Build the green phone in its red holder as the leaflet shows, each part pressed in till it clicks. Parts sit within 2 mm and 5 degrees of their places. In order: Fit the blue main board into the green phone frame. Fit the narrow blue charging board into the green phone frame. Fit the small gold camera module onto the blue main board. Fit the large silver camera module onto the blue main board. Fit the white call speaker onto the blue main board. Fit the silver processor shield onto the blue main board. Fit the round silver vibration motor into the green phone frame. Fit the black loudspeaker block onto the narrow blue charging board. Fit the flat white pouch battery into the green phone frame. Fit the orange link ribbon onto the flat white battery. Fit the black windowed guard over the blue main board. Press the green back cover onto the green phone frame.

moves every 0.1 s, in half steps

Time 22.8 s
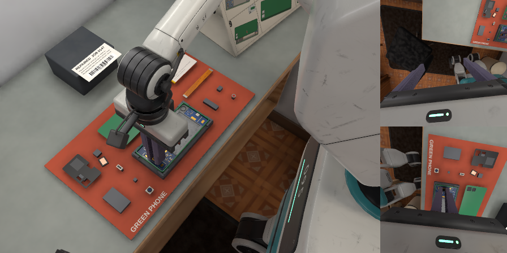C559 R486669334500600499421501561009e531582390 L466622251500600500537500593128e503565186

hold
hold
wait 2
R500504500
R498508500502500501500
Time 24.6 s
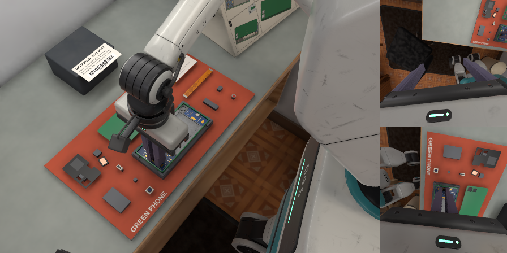C559 R485671334500600500421499561009e531582390 L466622251500600500537500593128e503565186

hold
hold
hold
R500498500
R500488500
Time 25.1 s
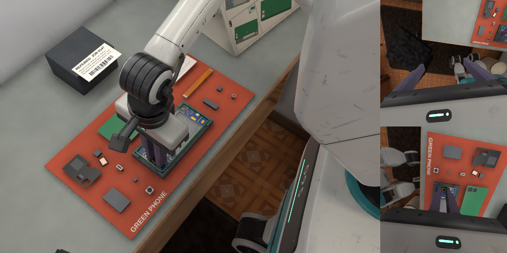C559 R486671334500600500421499561015e531582390 L466621251500600500537500593128e503565186

R500476498
R496476485
R494484469500500498506
R492498446
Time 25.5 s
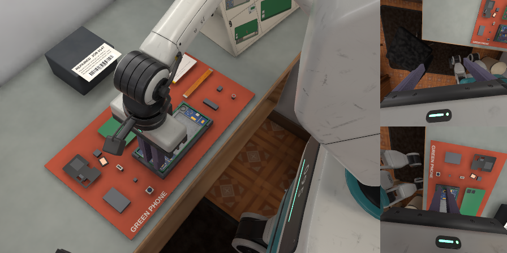C559 R485666329500600500421500561015e530581388 L466621251500600500537500593128e503565186

R489510433500500500500
R489512443e472498454
R492506463
R497502480
